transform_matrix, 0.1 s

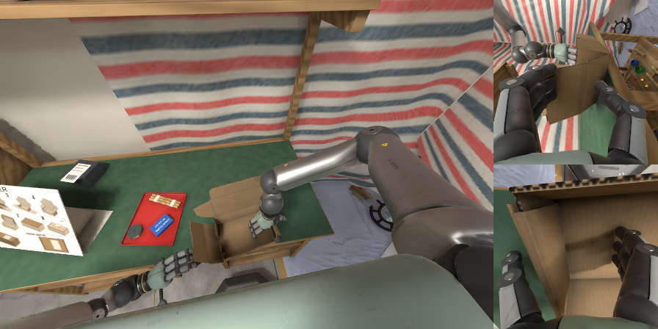R 363 -142 762, 0 -3 -100, -15 99 -3, 126, tips 0 -90 137, 23 63 148, 0 63 148, -23 65 146. L 272 152 817, 22 -98 0, 0 0 -100, 54, tips 0 37 145, 23 -35 147, 0 -35 146, -23 -36 147. Base. Head -10 50. Camera 128 -11 1489, 63 -11 -77, -17 -99 0
right matrix: -0.989 -0.151 0.004 0.363 -0.151 0.988 -0.031 -0.142 0.001 -0.031 -1.000 0.762; gripper: 0.126; thumb: 0.000 -0.090 0.137; index: 0.023 0.063 0.148; middle: 0.000 0.063 0.148; ring: -0.023 0.065 0.146
left matrix: -0.975 0.003 0.222 0.272 -0.222 0.000 -0.975 0.152 -0.003 -1.000 0.000 0.817; gripper: 0.054; thumb: 0.000 0.037 0.145; index: 0.023 -0.035 0.147; middle: 0.000 -0.035 0.146; ring: -0.023 -0.036 0.147
base: 0.000 0.000 0.000
head: -0.173 0.873

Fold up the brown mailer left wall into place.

right matrix: -0.988 -0.152 0.009 0.362 -0.152 0.986 -0.065 -0.145 0.001 -0.066 -0.998 0.756; gripper: 0.120; thumb: 0.000 -0.090 0.136; index: 0.023 0.058 0.150; middle: 0.000 0.058 0.150
left matrix: -0.981 0.002 0.197 0.281 -0.197 -0.001 -0.981 0.137 -0.002 -1.000 0.001 0.827; gripper: 0.057; index: 0.023 -0.036 0.147; middle: 0.000 -0.037 0.147; ring: -0.023 -0.035 0.147
